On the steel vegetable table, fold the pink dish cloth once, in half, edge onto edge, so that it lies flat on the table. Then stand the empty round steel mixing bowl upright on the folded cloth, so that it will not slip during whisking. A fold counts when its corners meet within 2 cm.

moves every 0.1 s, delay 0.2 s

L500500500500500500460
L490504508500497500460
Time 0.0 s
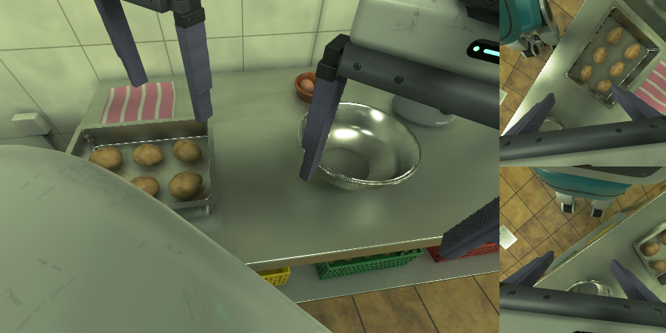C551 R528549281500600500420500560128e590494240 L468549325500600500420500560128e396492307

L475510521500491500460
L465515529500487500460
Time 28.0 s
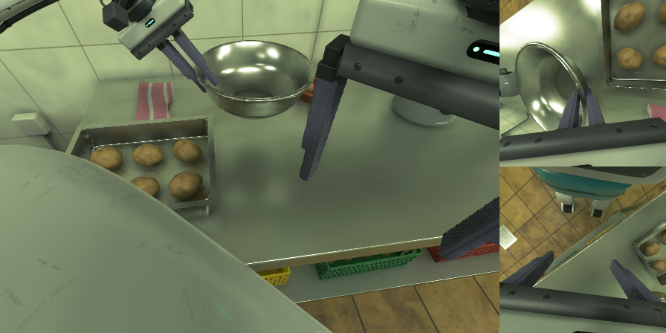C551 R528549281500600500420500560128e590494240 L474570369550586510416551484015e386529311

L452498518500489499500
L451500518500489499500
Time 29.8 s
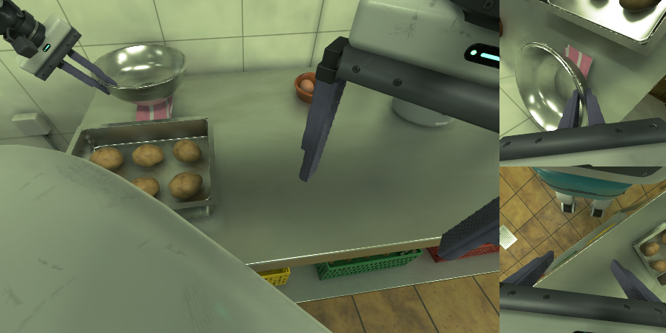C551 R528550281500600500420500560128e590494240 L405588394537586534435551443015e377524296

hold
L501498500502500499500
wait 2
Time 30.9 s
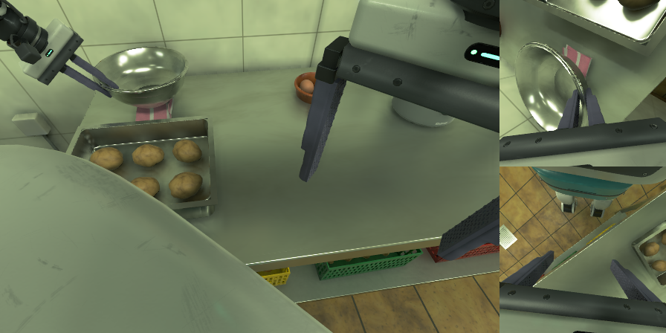C551 R528550281500600500420500560128e590494240 L405591394538586535435552444015e377524295

hold
L500501500
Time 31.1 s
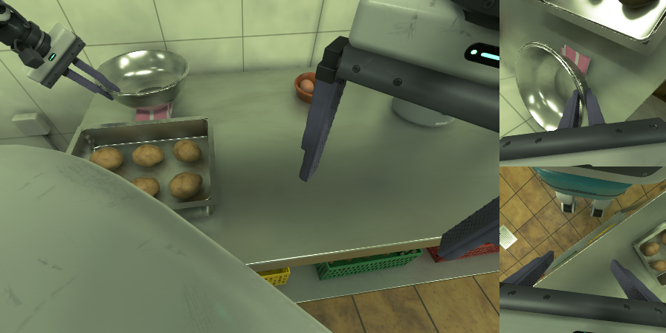C551 R528550281500600500420500560128e590494240 L405593394538586535435552444015e377524296

hold
hold
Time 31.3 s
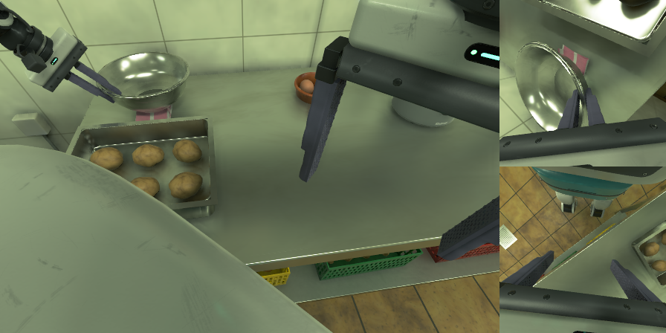C551 R528550281500600500420500560128e590494240 L405595394538585535435552444015e377524296

L500500500500501500540
L500500500500501500540
L500500500500500500540
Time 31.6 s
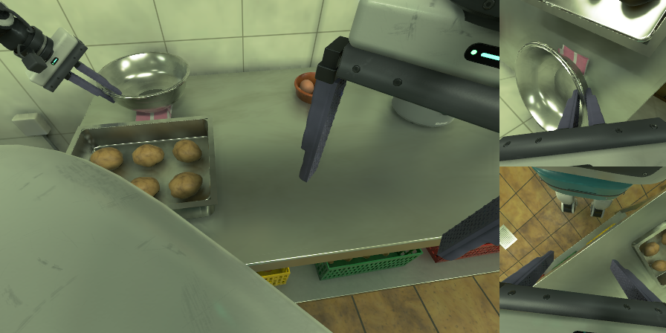C551 R528550281500600500420500560128e590494240 L405595394538585535435552444015e377524296

L500500499500500500540
L500500499500500500522
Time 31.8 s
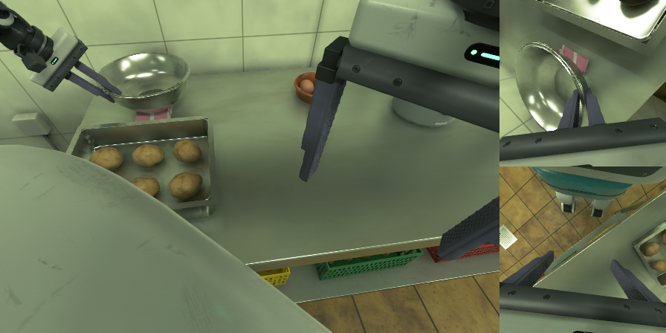C551 R528550281500600500420500560128e590494240 L405595394538586535435552445016e377525297

hold
hold
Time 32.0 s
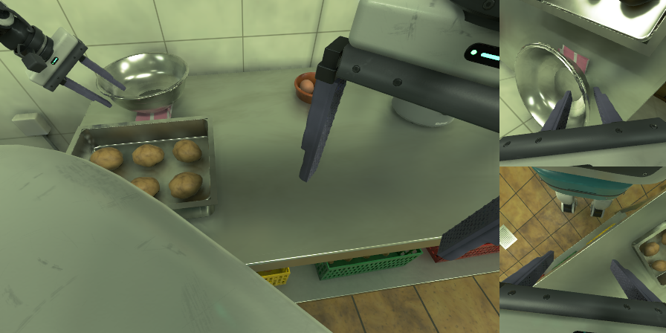C551 R528550281500600500420500560128e590494240 L405595394538586535435552445055e377524296

hold
hold
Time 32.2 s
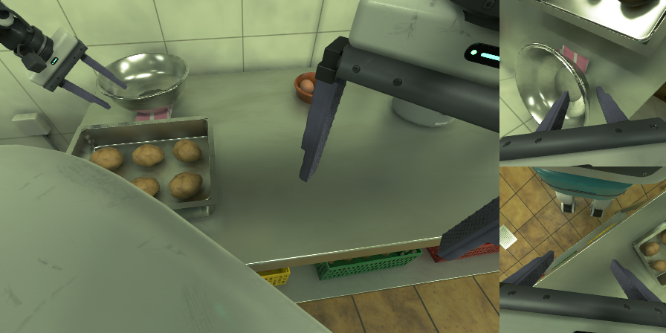C551 R528550281500600500420500560128e590494240 L405595394538585535435552445060e377524296

hold
L499498500
L495489496
L490478491
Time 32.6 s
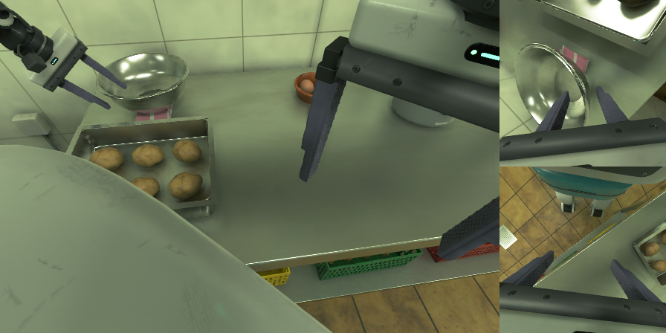C551 R528550281500600500420500560128e590494240 L405595394538586535435552445060e377524296

L489472489
L490471490
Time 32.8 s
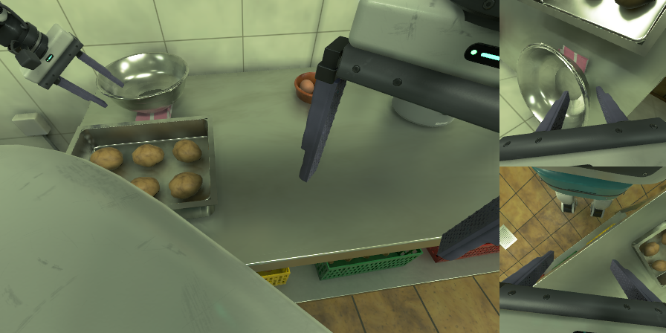C551 R528550281500600500420500560128e590494240 L403591393538586535435552445060e377524295

L490468491500500500500
L490465491
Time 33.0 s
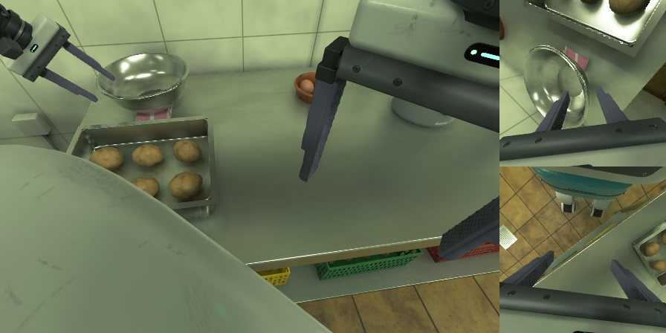C551 R528550281500600500420500560128e590494240 L401585390538585535435552445060e375522292

L491463491
L492465493
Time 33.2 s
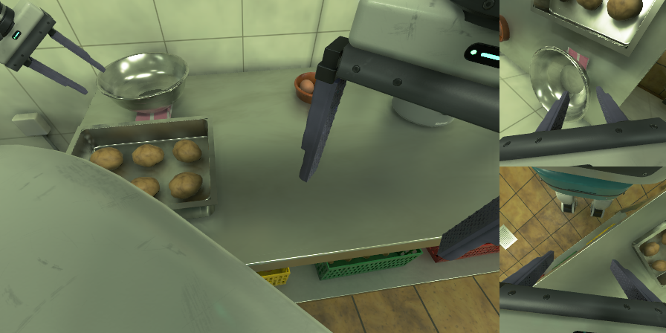C551 R528550281500600500420500560128e590494240 L399577388538585535435552445060e375521290

L495479496
hold
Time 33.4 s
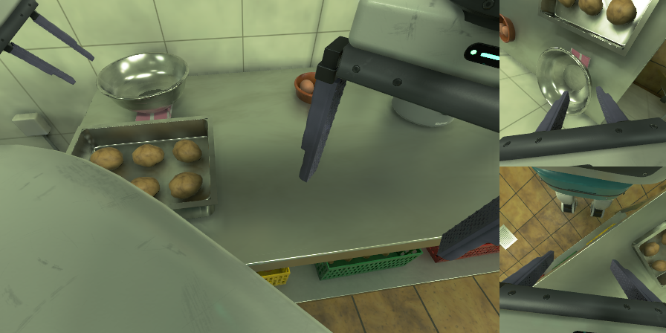C551 R528550281500600500420500560128e590494240 L397569386538585535435552445060e374519288

L500500500
hold
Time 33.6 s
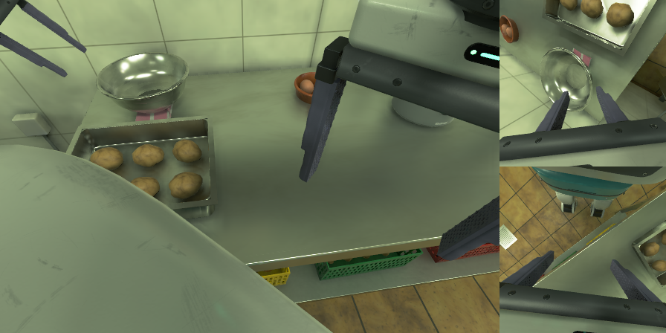C551 R528550281500600500420500560128e590494240 L396566386538586535435552445060e374518288

hold
hold
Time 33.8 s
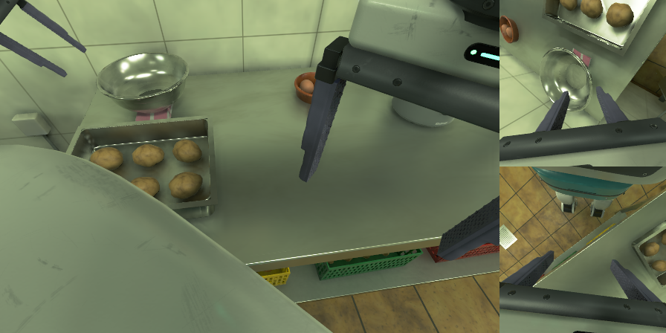C551 R528550281500600500420500560128e590494240 L396566386538586535435552445060e374518288

hold
hold
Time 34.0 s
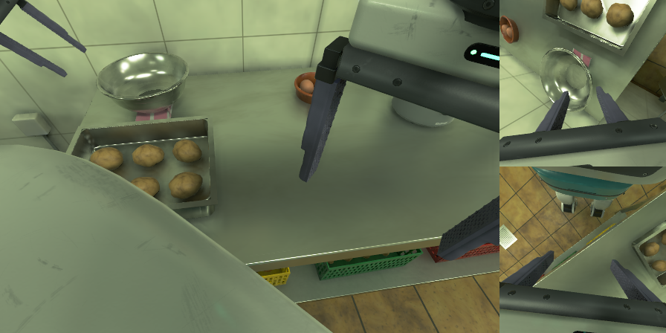C551 R528550281500600500420500560128e590494240 L396566386538585535435552445060e374518288

hold
hold
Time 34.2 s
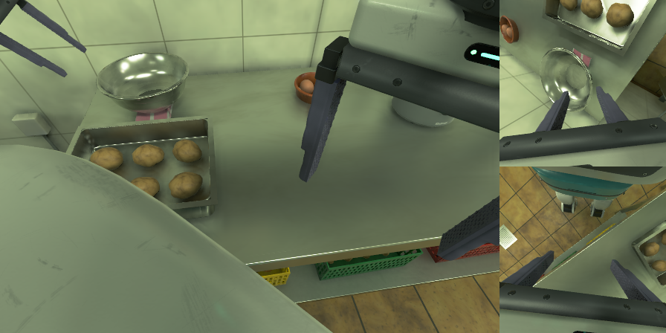C551 R528550281500600500420500560128e590494240 L396566386538585535435552445060e374518288

hold
hold
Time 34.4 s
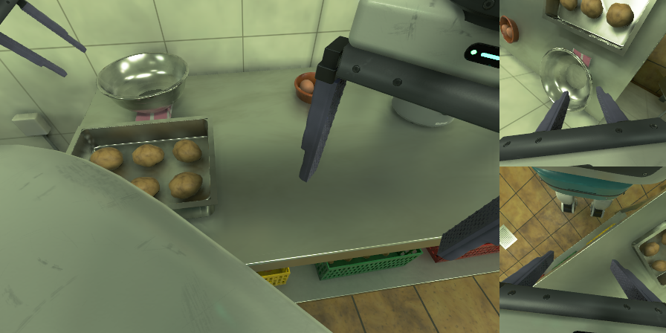C551 R528550281500600500420500560128e590494240 L396566386538585535435552445060e374518288

done
